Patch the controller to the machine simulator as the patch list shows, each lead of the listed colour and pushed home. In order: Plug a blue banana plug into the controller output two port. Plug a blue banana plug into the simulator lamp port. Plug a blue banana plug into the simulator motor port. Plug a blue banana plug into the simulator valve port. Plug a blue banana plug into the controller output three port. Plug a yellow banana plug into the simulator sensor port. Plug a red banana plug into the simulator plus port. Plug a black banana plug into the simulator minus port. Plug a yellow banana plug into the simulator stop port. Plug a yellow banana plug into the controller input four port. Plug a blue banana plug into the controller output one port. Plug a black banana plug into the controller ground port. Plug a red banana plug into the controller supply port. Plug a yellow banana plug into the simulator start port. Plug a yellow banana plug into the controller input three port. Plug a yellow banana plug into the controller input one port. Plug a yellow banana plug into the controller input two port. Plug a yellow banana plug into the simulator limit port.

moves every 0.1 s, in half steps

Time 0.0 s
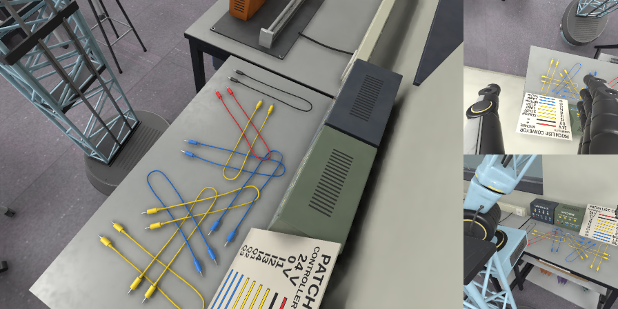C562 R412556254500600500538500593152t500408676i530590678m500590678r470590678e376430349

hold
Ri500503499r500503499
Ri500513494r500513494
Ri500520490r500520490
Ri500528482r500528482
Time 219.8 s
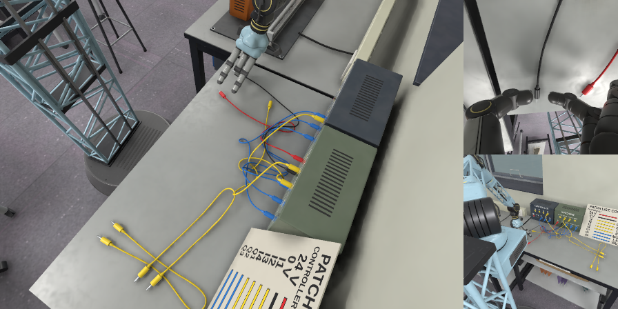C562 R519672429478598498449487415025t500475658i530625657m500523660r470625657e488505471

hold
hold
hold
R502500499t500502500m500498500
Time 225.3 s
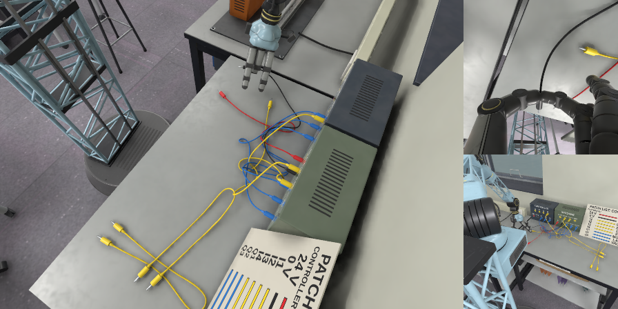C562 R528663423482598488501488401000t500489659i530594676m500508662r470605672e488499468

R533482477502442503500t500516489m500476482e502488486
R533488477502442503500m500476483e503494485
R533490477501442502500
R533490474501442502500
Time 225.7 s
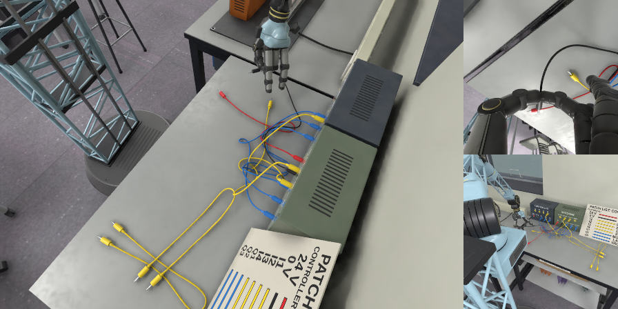C562 R535660418487598483545490411000t500489659i530594676m500507661r470605672e489497464

R531492475501442502500
R531494478501442502500
R531496478500442503500
R531496475500444503500
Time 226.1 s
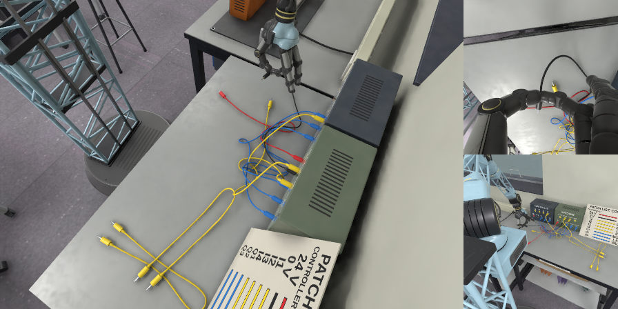C562 R543658413493598479580493440000t500489659i530594676m500507661r470605672e490495457

R533498474501444502500
R533500474500442503500
R533502477500442503500
R534502475498442501500
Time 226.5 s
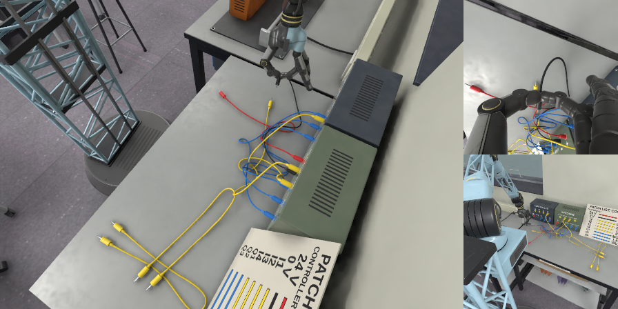C562 R550658407500597478598495480000t500489659i530594676m500507661r470605672e492494448

R536504474500442500500
R534506473498442501500
R534506473498442501500
R536508474498442501500
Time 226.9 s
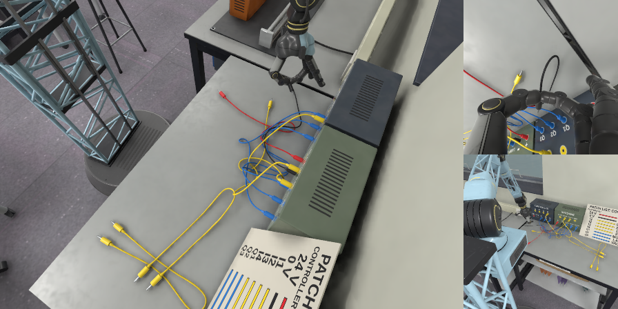C562 R558660401509597479597497525000t500489659i530594676m500507661r470605672e493495437

R537510473498442501500
R538516470498442501500
R542520469500444500500
R544526468500444500500
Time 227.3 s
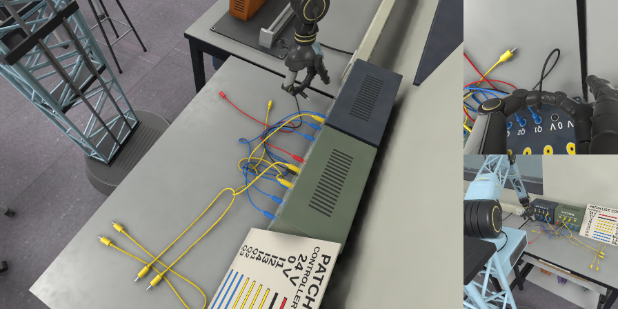C562 R567663395516597483577499564000t500489659i530594676m500507661r470605672e494499421

R542526469497446500500
R539524475499454498500
R532520482500464500500
R522514485500476500500
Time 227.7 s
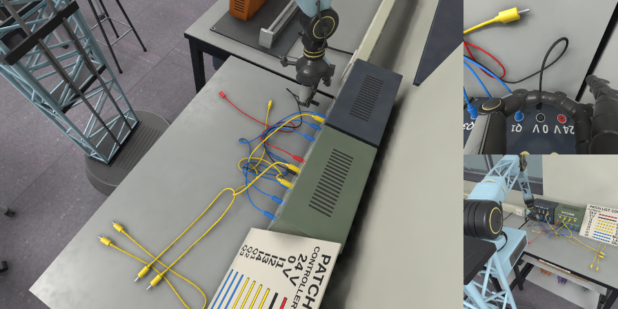C562 R576668390520597488549501587000t500489659i530594676m500507661r470605672e494507406

R511508491500486497500
hold
R498500501t500514490m500479485
Rt500510493i500498501m500484490r500501499
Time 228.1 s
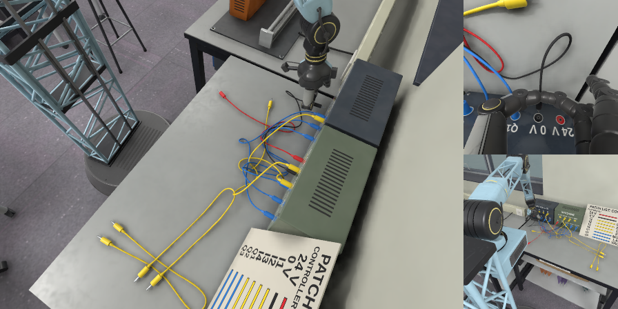C562 R578669389522597489543500590000t500489659i530594676m500507661r470605672e494509403

Rt500508495m500487493
R500500500i500499501m500487492r500502499
hold
Ri500501500
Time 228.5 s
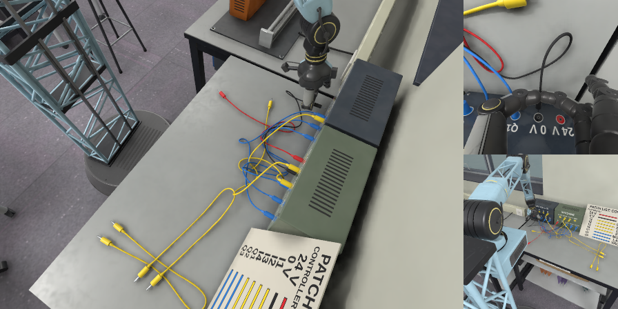C562 R578669389522597489544500590000t500489660i530593677m500507662r470604673e494509403

Ri500501499r500504497
hold
hold
R503492500
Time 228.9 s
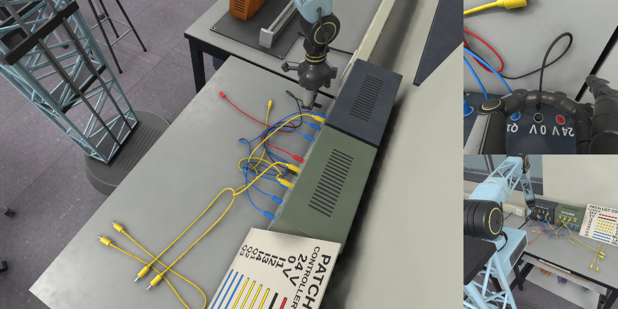C562 R578669389522597489544500590000t500489660i530594676m500507662r470603674e494509403

R505486503
R504488502
hold
hold
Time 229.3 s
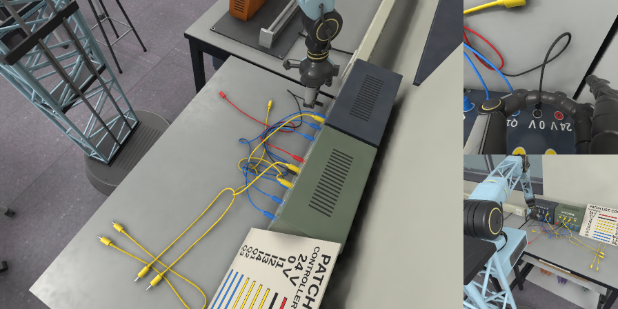C562 R578667389522597489544500590000t500489660i530594676m500507662r470602674e494507404

hold
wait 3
R502498499
R504496499
R506498498
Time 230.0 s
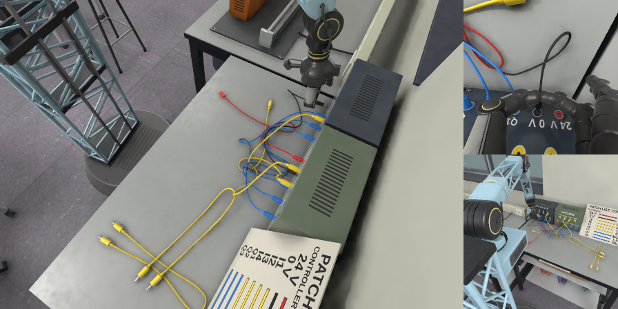C562 R579667389522597489544500590000t500489660i530594676m500507662r470602674e494507403

R506502495
R506502495
R508500497
R506496498
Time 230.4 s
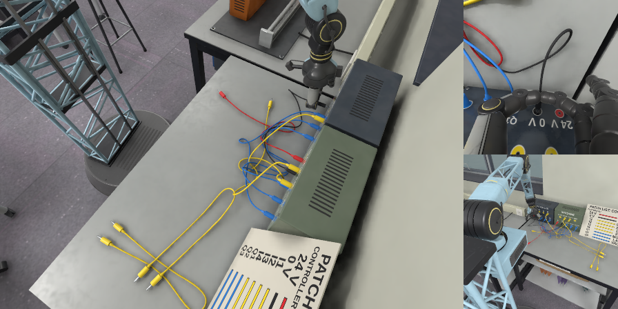C562 R581667388522597489544500590000t500489660i530594676m500507662r470602674e494509403

R506494498
R508494497
R509496495t500509494m500486491
R509498493t500511493m500483489
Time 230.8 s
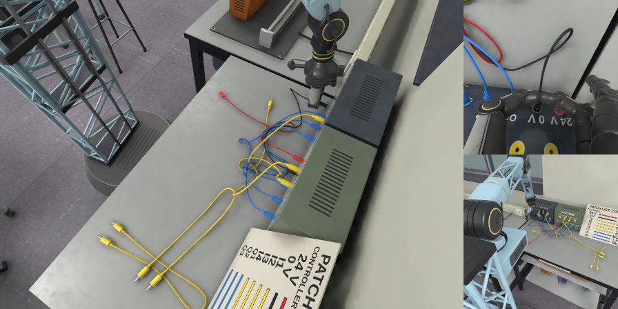C562 R582666388522597489544500590000t500489660i530594676m500507662r470602674e494509402

R511498491t500512491m500481487
R511498491t500514490m500479485
R514498492t500515489m500477483
R518498491m500476483
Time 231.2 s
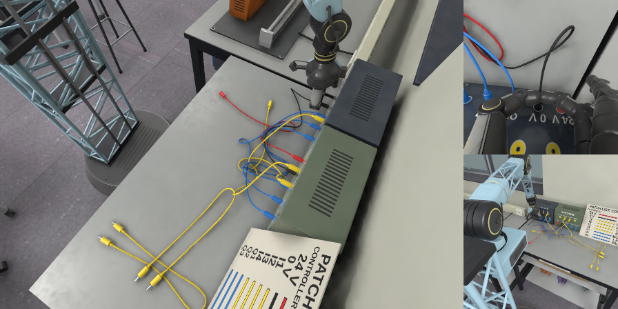C562 R583666387522597489544500590000t500489659i530594676m500507661r470602674e494511401

R518498491
Rt500515489
hold
hold
hold
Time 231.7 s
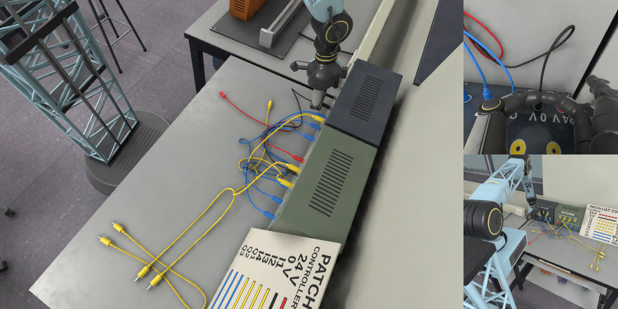C562 R583666386521597489544500590000t500489659i530594676m500507661r470602674e494511401

Re498508481
Re494508469
Re493510465
Re491510463
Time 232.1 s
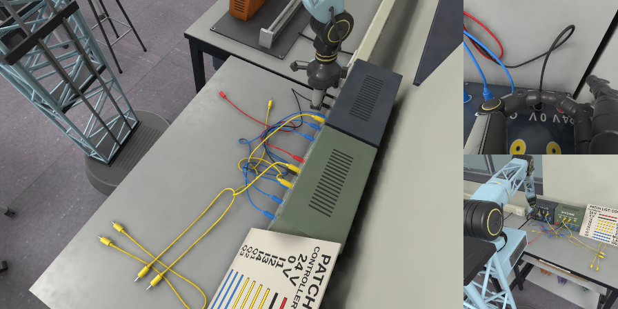C562 R584666387521597489544500590000t500489659i530594676m500507661r470602674e493512397

Re492514461
Re490516459
Re490518459
Re489520457
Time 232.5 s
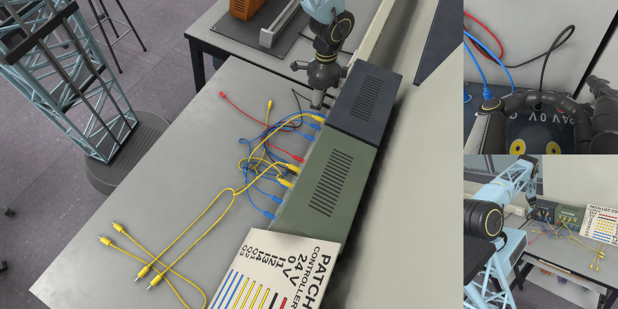C562 R584666387521597489544500590000t500489659i530594676m500507661r470602674e491514389

Re489520460
Re486522457
Re487528454
Re484526457
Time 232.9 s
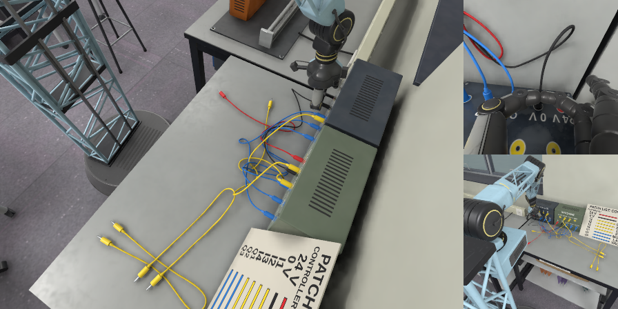C562 R584666387521597489544500590000t500489659i530594676m500507661r470602674e488517381

Re485530458
Re485534458
Re485534461
hold
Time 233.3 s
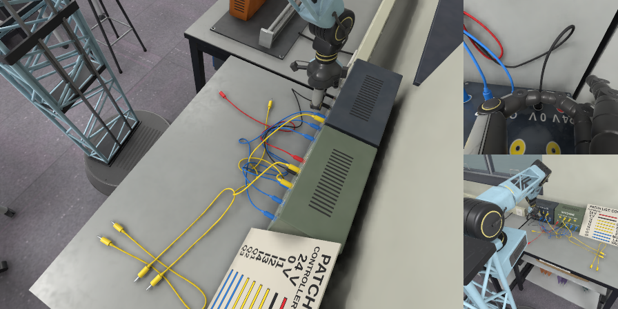C562 R584666387521597489544500590000t500489659i530594676m500507661r470602674e485523373

hold
hold
hold
R509498495t500515490i500501500m500477484
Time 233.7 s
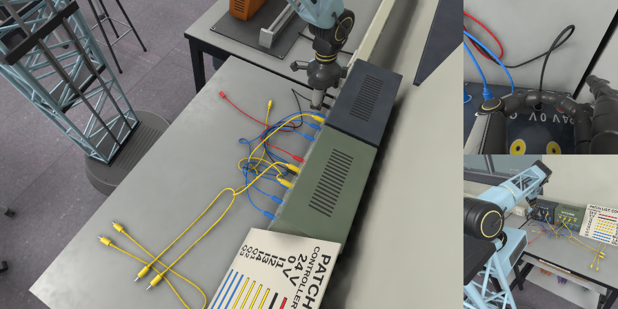C562 R584666387522597489544500590000t500489659i530594676m500507661r470602674e484523372

R505496496t500508493i500508496m500485489r500509494
R503490495t500495499i500520489m500502496r500518487
R505482493t500487500i500522487m500514499r500516489
R506474495t500485500i500521486m500516499r500520484
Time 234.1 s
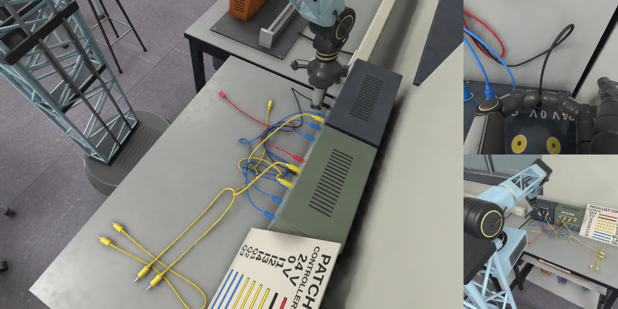C562 R584664386522597489544500590006t500483658i530614666m500513659r470614666e484521371

R505468496t500485502i500514489r500513489
R488466507t500493500r500508493e457542420
R477460513500498500500t500499499r500504496e444550401
R477460506502490499500m500500501
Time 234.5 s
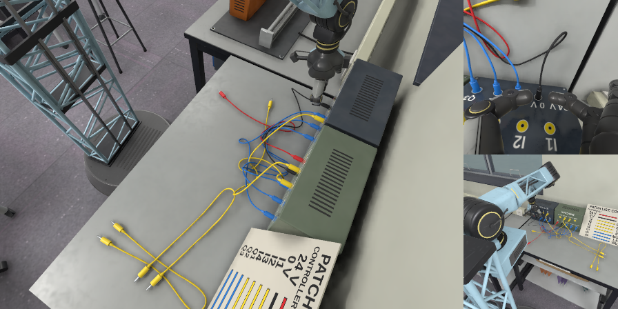C562 R581656388522597490542500591026t500474658i530624657m500523660r470622659e478524361

R481466508502478499500r500503497
R475472517503466500500r500504496
R464468516503456500500e469476458
R452464507504450502500e459480448
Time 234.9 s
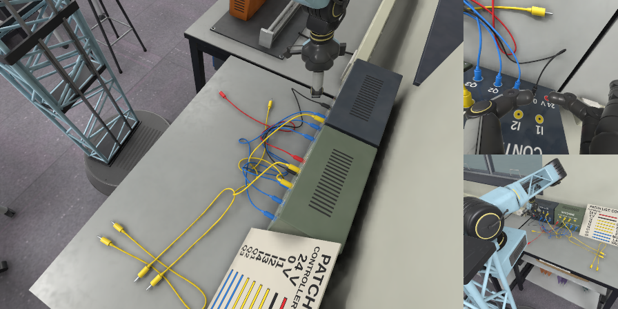C562 R575650391524597498515499599024t500475658i530625657m500523660r470622660e472519352

R443468509504446502500e455482446
R440476512504444502500e453486448
R435484511505444503500e451496447
R431490506505444503500e449502449
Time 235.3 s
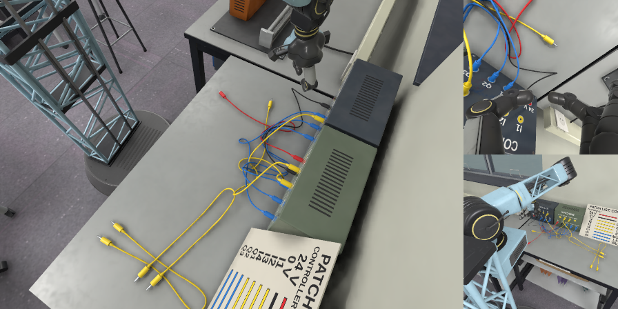C562 R561645393521597509473496596024t500475658i530625657m500523660r470622660e462516341

R428492506502444503500e453510453
R428496509502444503500
R428500509504444505500
R427504507502444506500
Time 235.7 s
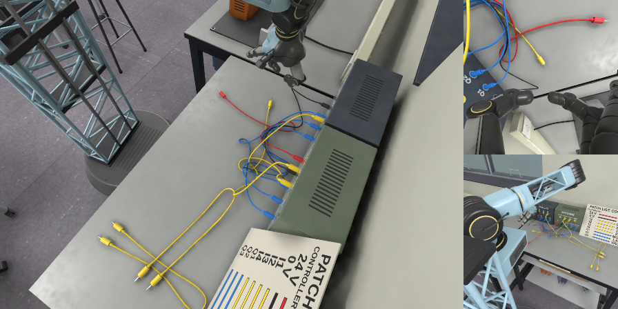C562 R545644395513597518436495576024t500475658i530625657m500523660r470622660e452517332

R424508507502444506500e464516470
R424510507502444506500e465520472
R427514507501444504500e473520478
R431518509501444504500e480516485
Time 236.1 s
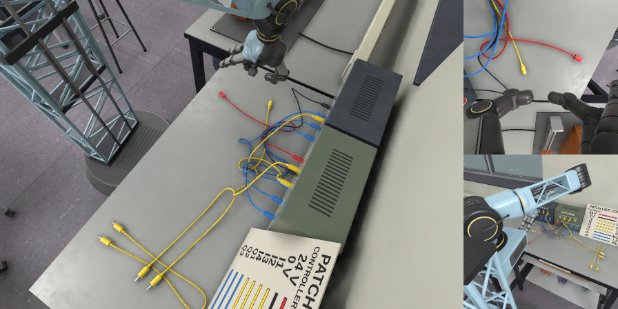C562 R529646397502598522410493542024t500475658i530625657m500523660r470622660e445520326

R432522508499444506500e487516490
R434526507499446506500e492518493
R435532505499446506500e499520498
R438540506499444506500e504524502
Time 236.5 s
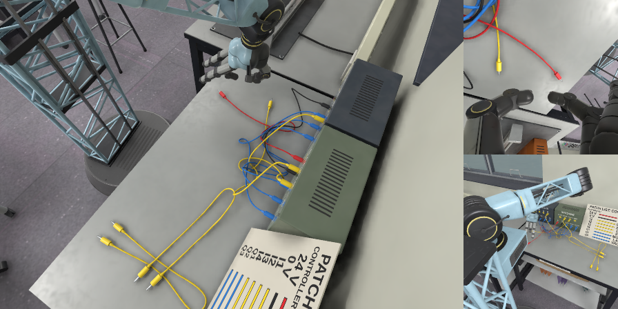C562 R514653398490598520401490501024t500475658i530625657m500523660r470622660e443524324

R445546508498444504500e509526505
R454550506497446502500
R461554505498446504500
R475548504497450502500e526526520
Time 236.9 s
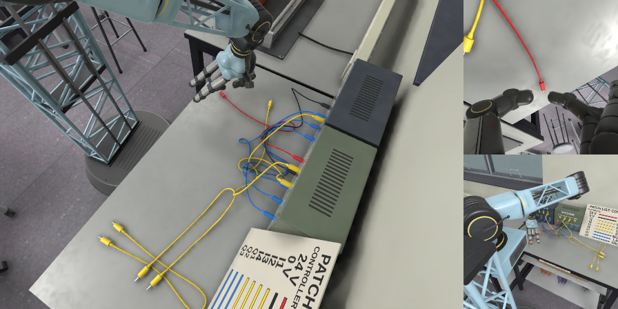C562 R504664399481597512409488460024t500475658i530625657m500523660r470622660e446529327

R485544504497456502500e527528522
R494534502497466502500e527518522
R497524500496478501500e516514513
R499510498496490498500e508504507
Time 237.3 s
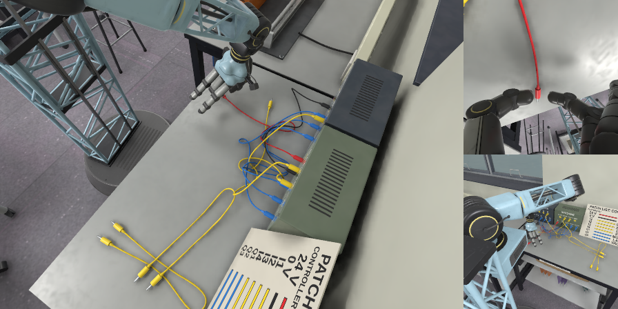C562 R503671399478597506420486441024t500475658i530625657m500523660r470622660e451534330

R499502498499496498500
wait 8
Rt500501500m500498499r500503497
Rm500499499
Rt500503499i500498502m500494497r500502498
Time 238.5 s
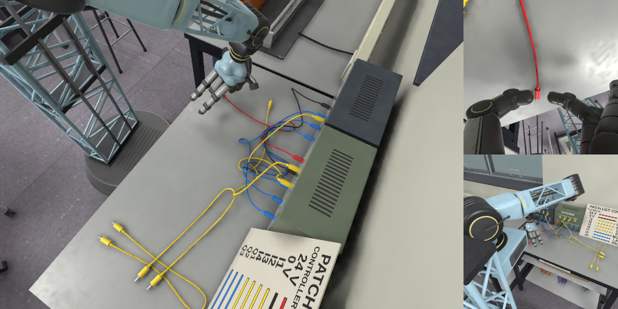C562 R503671399479598505421486441023t500475658i530625657m500522660r470621660e451534331

Rt500501500i500501500m500499500r500504497
Rt500504500m500497501
Rt500504498i500497502m500494498r500502498
Rt500500501i500499500m500500501r500502498
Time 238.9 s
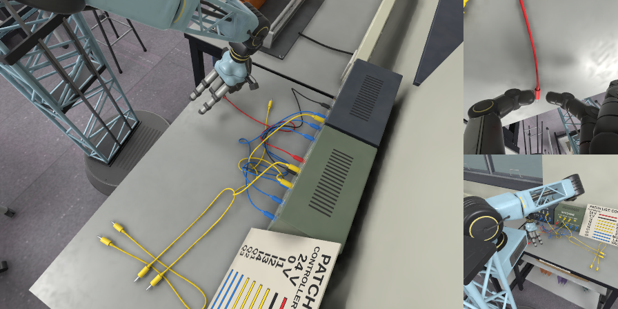C562 R503671399479598505421486441016t500478657i530624658m500518660r470624658e451534331

Rt500501500i500501499m500498500r500501499
Rt500500501i500503497m500502502
Ri500503497
Ri500505496
Ri500505496m500501500
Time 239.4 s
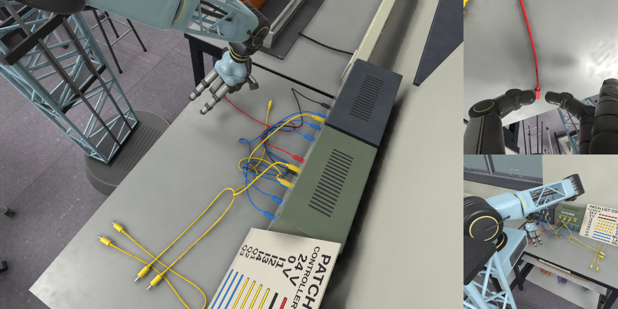C562 R503671399479598505421486441015t500479658i530619662m500518660r470624657e451534331

hold
Ri500504496
R500500500500502500500i500502498m500501500
R500504500500510500500
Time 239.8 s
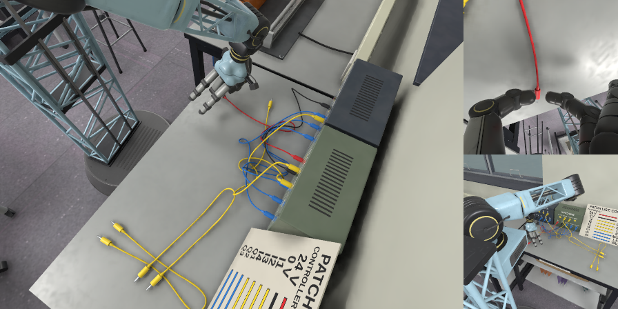C562 R503671399479598505420486441016t500479658i530624657m500518660r470624657e451534331

R500510500500518500500
R498512501500520500500t500499500
R498512501500520500500e489514493
R498510501500522500500e489514493
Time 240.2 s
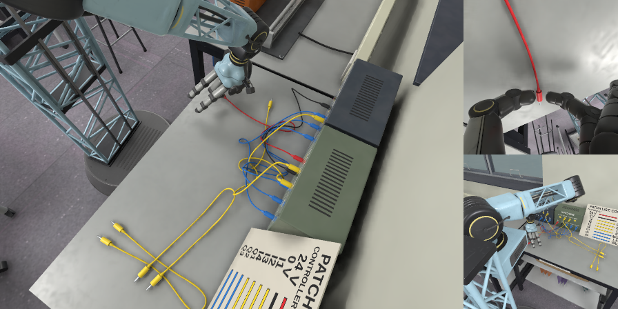C562 R503673400480598508413486453017t500479658i530625657m500519660r470624657e450536330

R498510501500520500500e489514493
R500512500500514500500e495510497
R500512500
R500510500
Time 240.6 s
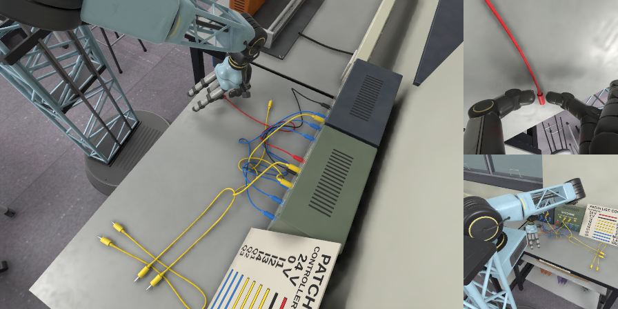C562 R502676400480598510408486463017t500478658i530625657m500519660r470624657e449538329

R500510500
R500512500
R500512500
R498510501
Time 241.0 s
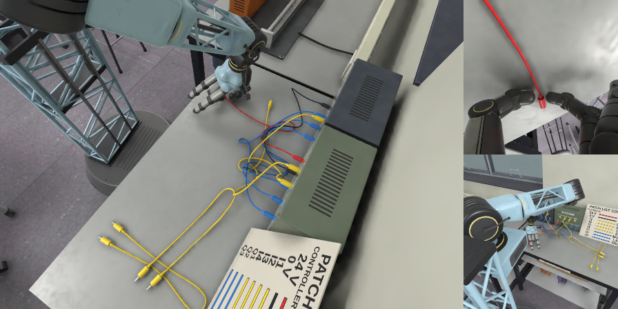C562 R503678400480598510408486463017t500478658i530625657m500519660r470624657e449540330

R498510501
R500510500
R500500500
hold
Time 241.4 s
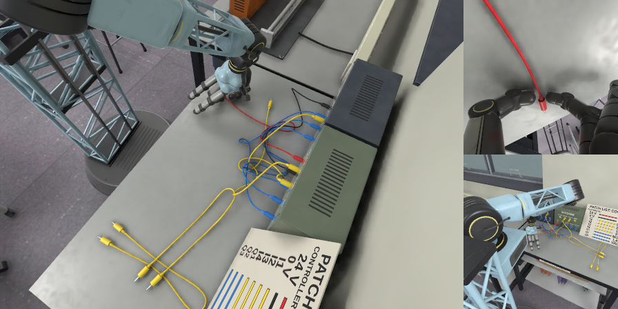C562 R503679400481598510408486462017t500479657i530625657m500519660r470624657e450540330

hold
Rt500500501
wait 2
Rt500501501m500498500
Rt500505500m500495500
Rm500495500
Rm500495500
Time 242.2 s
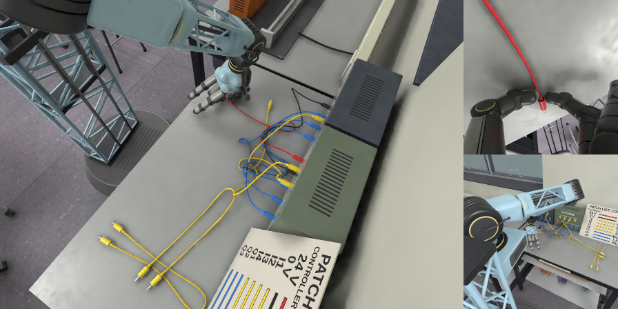C562 R503679400481598510408486463010t500482658i530625657m500516660r470624657e449540330

Rt500504500m500495500
Rm500495500
Rt500504500m500495500
Rt500504500m500495500
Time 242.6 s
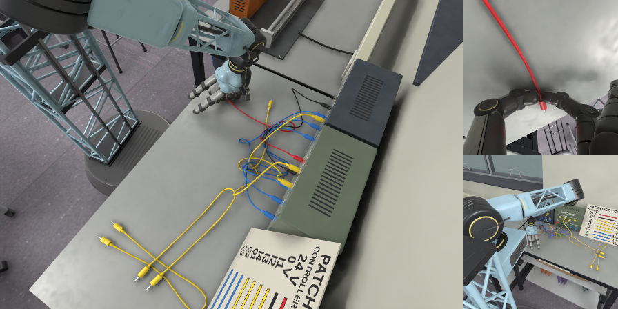C562 R503679400481598510408486463001t500485658i530625657m500510660r470624657e450540330

Rt500504500m500495500
Rt500504500m500494500
Rt500505500m500494499
Rt500503498i500499501m500494497
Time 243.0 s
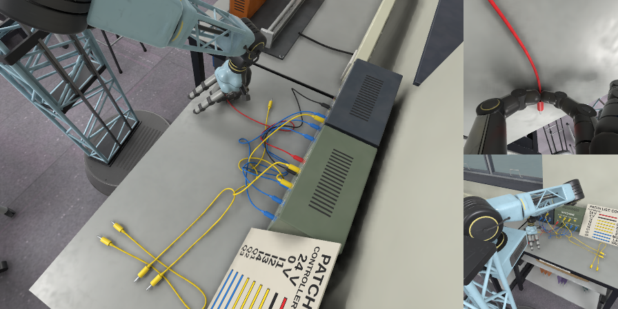C562 R503679400481598510408486462000t500487659i530625657m500508662r470624657e450540330

R500500500t500509494i500494505m500485490r500495505
R499494498t500514490i500493506m500478484r500493506
R500484500i500493506m500477483r500493506
R498474501t500511493i500492506m500482488r500492506
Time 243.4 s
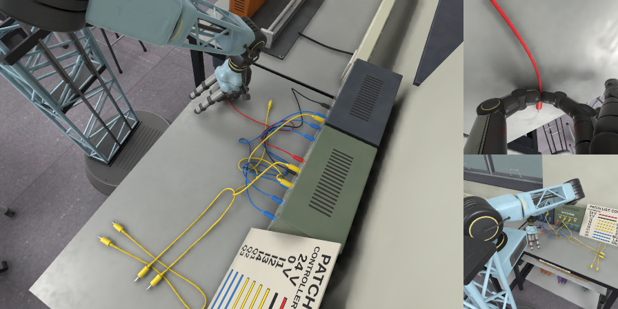C562 R503677400481598510408486463000t500488659i530619662m500507661r470619662e449539330

R498470501t500508495i500492506m500487492r500492506
R500478497i500492506r500492506
Ri500492505r500492505
Ri500492505r500492505
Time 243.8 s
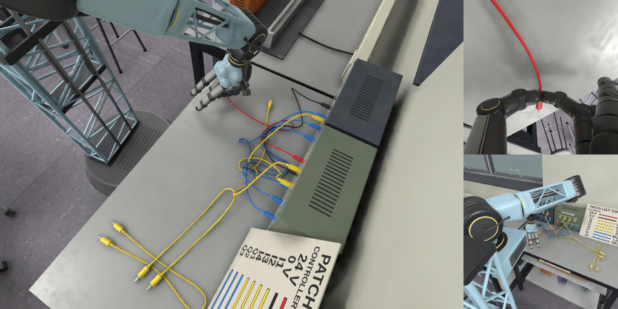C562 R502673400481598510408486463000t500488659i530610669m500508662r470610669e449535329

Ri500493504r500493504
Ri500493504r500493504
R501498502i500494503r500494503
R510488503502510499500i500495503r500495502e493500495
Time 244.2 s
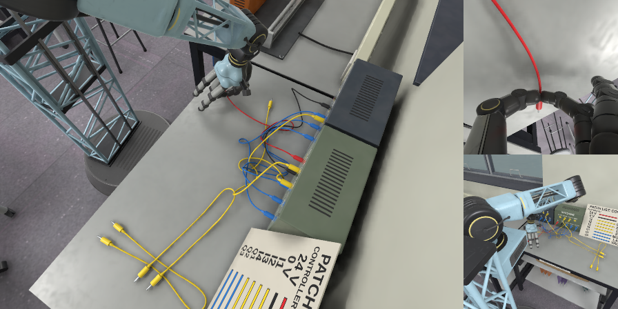C562 R503673400481598510408486463000t500488659i530601674m500508662r470601674e449535329

R524476504502522499500i500496502r500496502e492498493
R537464504503534500500i500497501m500486491r500496502e492490493
R546454507504546499500t500510494m500484490r500496502e492484493
R556448509505552496500t500511493i500498500m500481488r500497501e492482493
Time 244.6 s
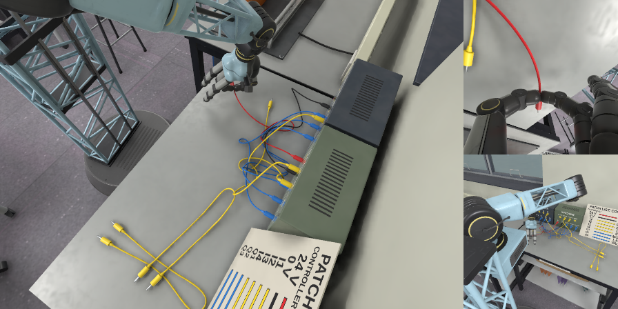C562 R510665401485597517402487486000t500488659i530597676m500508662r470596676e447533328

R559446510505556496500t500513491i500498501m500480486e492480493
R561446510502558496500t500514490m500478484e499478498
R561452510502558496500t500515490m500476483
R561458510503558495500
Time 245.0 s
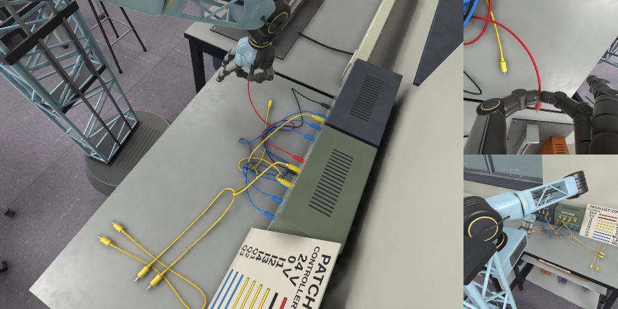C562 R522655403494597522404489524000t500488659i530595676m500507661r470595676e447528327

R560464508503558495500
R560474511501556494500e514478512
R561480510501556494500e521484517
R561488510501558494500e523482520
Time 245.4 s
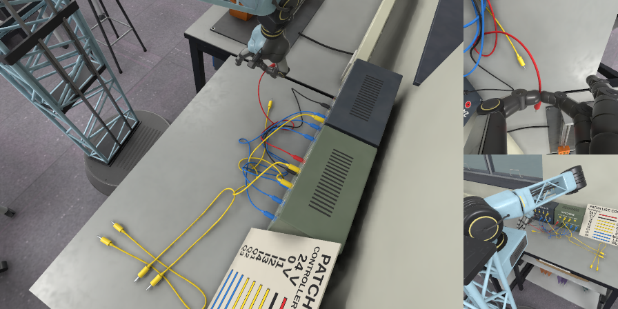C562 R538648406509597523426491567000t500488659i530595676m500507661r470595676e451522330

R561494510501558494500e534480529
R560502508498558494500e537482534
R563508506498558494500e541486539
R562520504498558494500e542504540
